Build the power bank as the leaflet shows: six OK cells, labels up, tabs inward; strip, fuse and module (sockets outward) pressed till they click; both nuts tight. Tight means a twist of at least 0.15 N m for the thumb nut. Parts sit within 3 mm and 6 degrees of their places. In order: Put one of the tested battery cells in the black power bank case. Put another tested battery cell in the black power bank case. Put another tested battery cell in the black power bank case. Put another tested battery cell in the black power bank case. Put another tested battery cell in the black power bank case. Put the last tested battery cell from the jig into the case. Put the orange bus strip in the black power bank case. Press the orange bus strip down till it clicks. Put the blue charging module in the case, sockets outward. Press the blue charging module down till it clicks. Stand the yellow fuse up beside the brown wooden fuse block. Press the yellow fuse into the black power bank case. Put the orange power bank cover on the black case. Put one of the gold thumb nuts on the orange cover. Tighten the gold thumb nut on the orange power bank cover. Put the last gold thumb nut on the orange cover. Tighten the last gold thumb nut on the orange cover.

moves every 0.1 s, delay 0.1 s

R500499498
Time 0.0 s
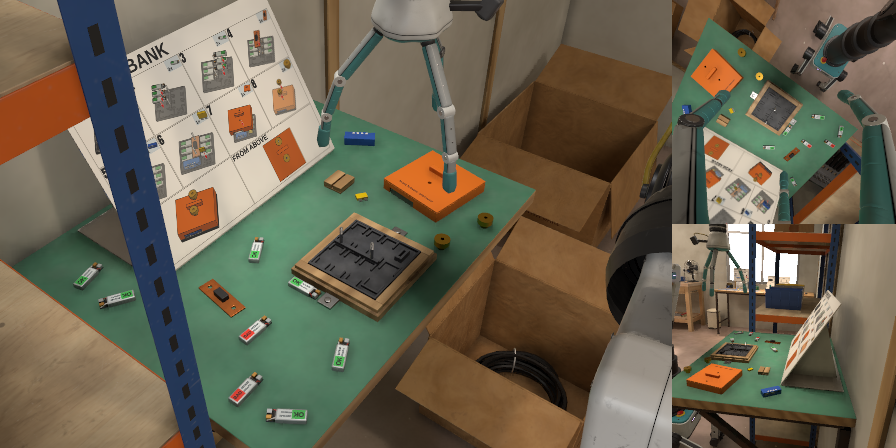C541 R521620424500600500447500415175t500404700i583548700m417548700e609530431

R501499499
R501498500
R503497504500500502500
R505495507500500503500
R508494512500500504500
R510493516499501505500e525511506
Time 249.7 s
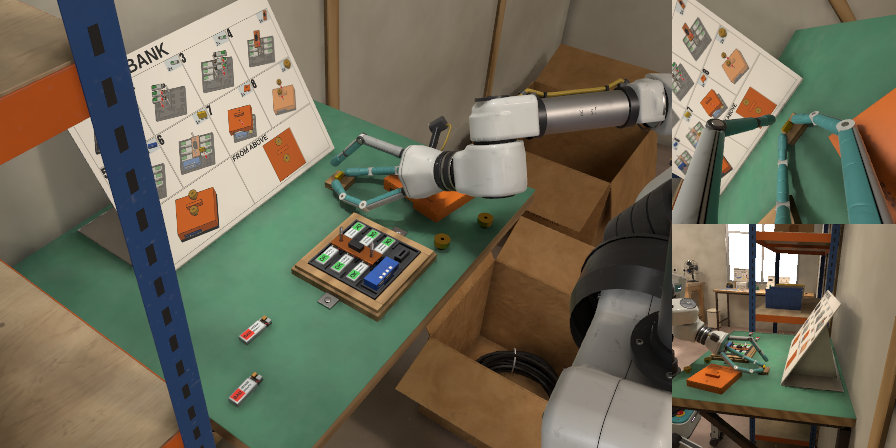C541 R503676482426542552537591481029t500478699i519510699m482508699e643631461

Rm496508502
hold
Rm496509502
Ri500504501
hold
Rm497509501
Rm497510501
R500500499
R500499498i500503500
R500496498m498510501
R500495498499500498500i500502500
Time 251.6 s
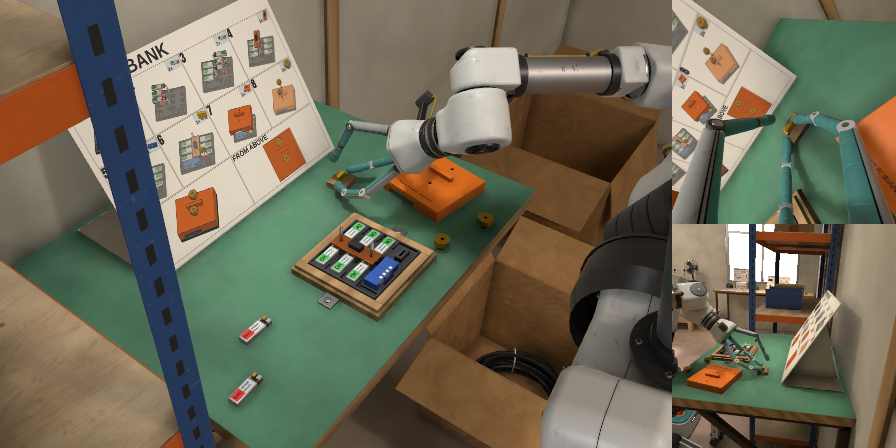C541 R503674482438564546554577466034t500478699i519511700m480517701e636625466

R496494501487502482500m501495499
R496493501486502482500
R496494501486502482500
R496494501486502483500
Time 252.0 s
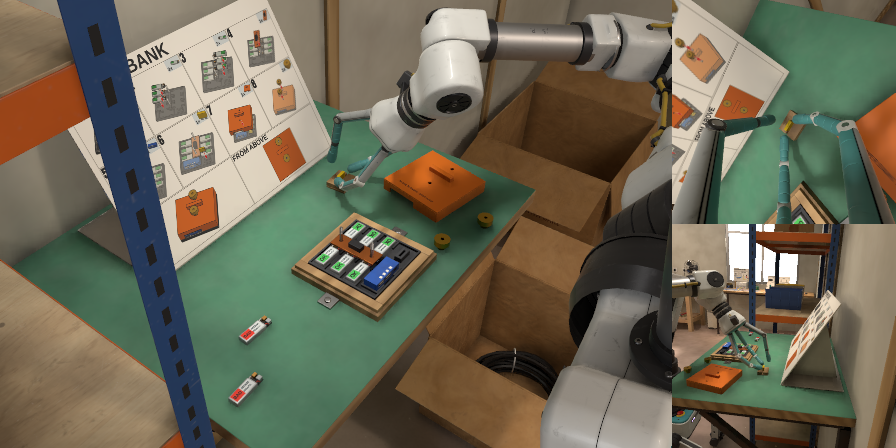C541 R503674482452580536566560455031t500478699i519511700m481511700e625618471

R496495500487501483500e464478508
R496495501487501483500e463479507
R497495501487501483500e462477505
R497496502487502483500e461480505
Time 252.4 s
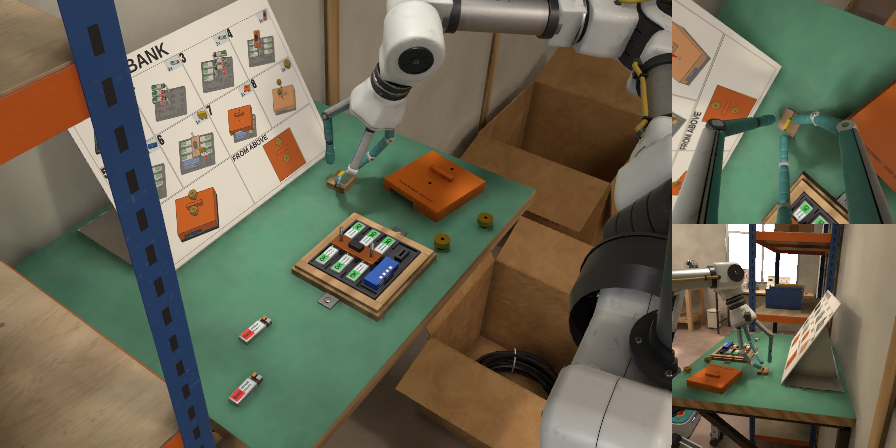C541 R503674482467591525574542447031t500478699i519511700m481511700e614610474

R496495502487502483500e460483504
R496496502487502483500
R497497501488501485500
R497497501490501487500
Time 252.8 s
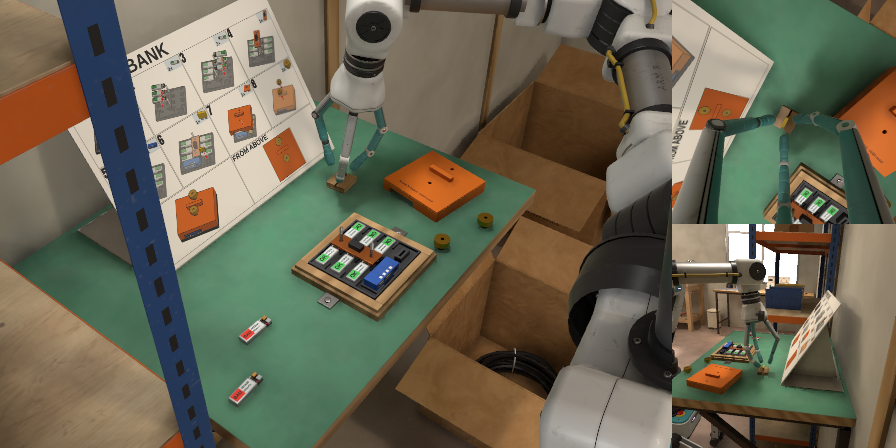C541 R503673482487599510579516441031t500478699i519511700m481511700e601604475

R498497500493501491500
R499498500496501494500
hold
hold
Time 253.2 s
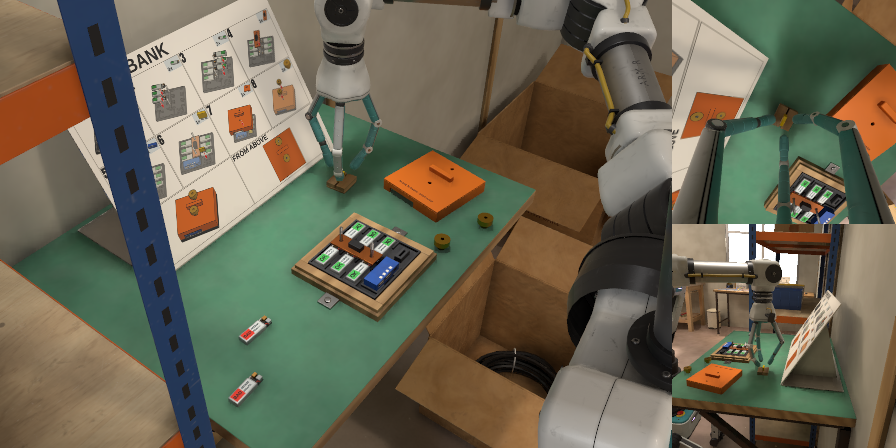C541 R503673482499600501579501439031t500478699i519511700m481511700e593602476

hold
hold
R501499498500499500500t500504501i496497500m504497500
R501501499500498500500
R501503499500496500500t500504500
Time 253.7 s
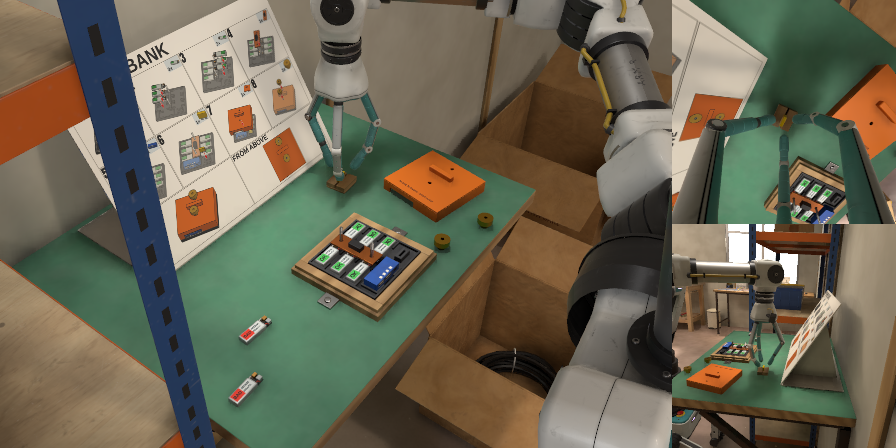C541 R503673482500600500579500439028t500479699i518510700m482510700e592602476

R501506499500495500500t500505498i494497498m506497498
R501507498500493500500t500501500i499500500m501500500
R502508498500493500500
R502506498500494500500
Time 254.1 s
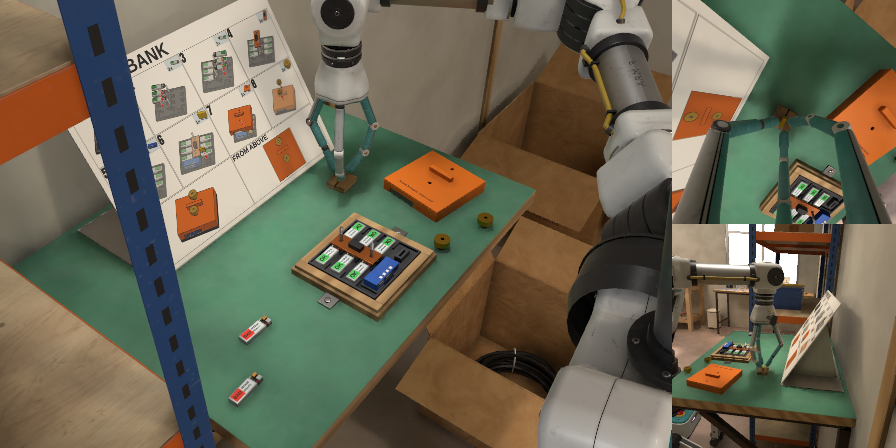C541 R503675482500600500582500443016t500485699i512507699m488507699e592603476

R502504499
R501502499
hold
R500499498501499500500
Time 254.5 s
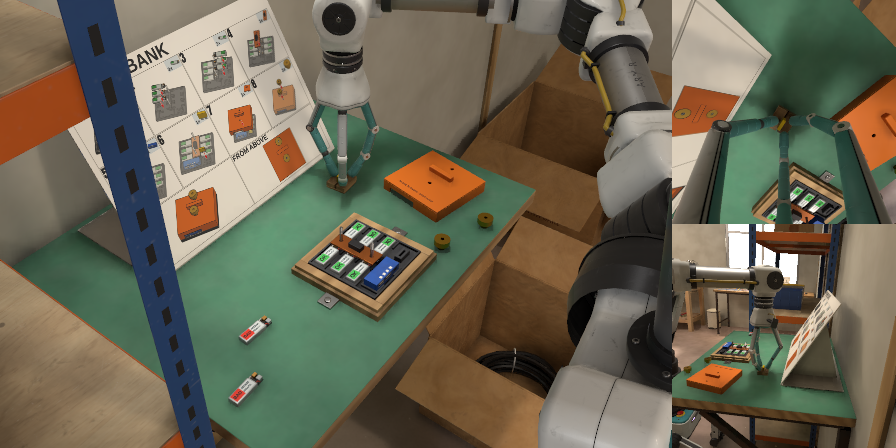C541 R503677482500600500585499448019t500483700i514508700m486508700e593604476

hold
hold
R500499499500500500500
Rt500503500i498498500m503498500
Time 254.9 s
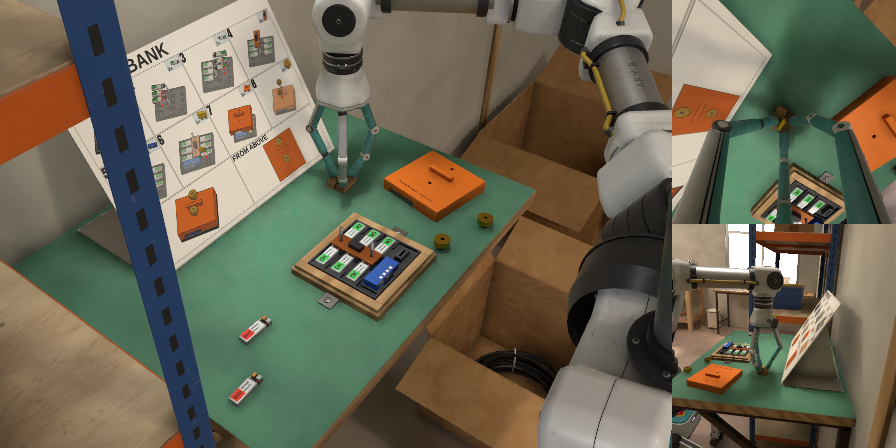C541 R503677482500600500586500448019t500483700i514508700m486508700e592604476

Rt500506500i496497500m504497500
Ri496497500m505497500
Rt500506500i495498500m505497500
Rt500501500i495498500m505497500
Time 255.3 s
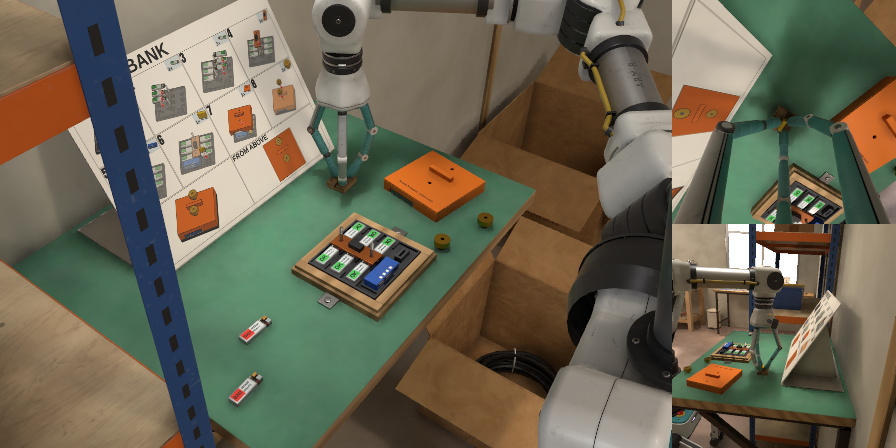C541 R503677482500600500586500448012t500488700i511506700m490506700e592604476

Rt500502499i498499499m502499499
Rt500507497i495495497m506496497
Rt500512495i492493495m509493495
Rt500513495i489491495m511491494
